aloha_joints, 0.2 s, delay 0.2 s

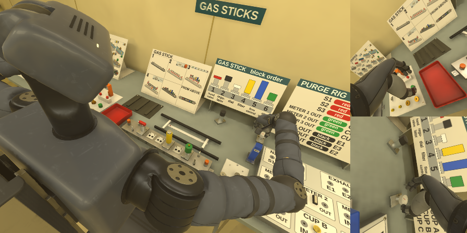R joints 62 50 -53 65 76 -53 -48, 700 -415 919, 28 -28 -92, 70 71 0, 46, tips 14 16 124, 24 77 125, 6 78 126, -10 40 66, -21 39 59. L joints 78 101 -68 133 78 -65 36, 401 390 1034, 0 0 -100, -100 -1 0, 43, tips 15 -18 125, 23 -76 126, 6 -75 125, -10 -40 66, -21 -39 59. Torso joints 677. Base. Camera -71 -277 1520, 68 32 -66, 49 -87 8
[1.370, 1.771, -1.195, 2.317, 1.359, -1.136, 0.629, 0.45, 0.015, -0.018, 0.125, 0.023, -0.076, 0.126, 0.006, -0.075, 0.125, -0.010, -0.040, 0.066, -0.021, -0.039, 0.059, 1.077, 0.878, -0.919, 1.135, 1.327, -0.928, -0.834, 0.48, 0.014, 0.016, 0.124, 0.024, 0.077, 0.125, 0.006, 0.078, 0.126, -0.010, 0.040, 0.066, -0.021, 0.039, 0.059, 0.677, 0.000, 0.000, 0.000]

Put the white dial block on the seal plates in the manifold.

[1.370, 1.771, -1.194, 2.317, 1.359, -1.137, 0.630, 0.44, 0.014, -0.018, 0.125, 0.023, -0.075, 0.126, 0.006, -0.075, 0.125, -0.010, -0.040, 0.066, -0.021, -0.039, 0.059, 1.103, 0.833, -0.915, 1.028, 1.321, -0.911, -0.900, 0.48, 0.015, 0.016, 0.124, 0.024, 0.077, 0.125, 0.006, 0.077, 0.125, -0.010, 0.040, 0.066, -0.020, 0.039, 0.059, 0.677, 0.000, 0.000, 0.001]
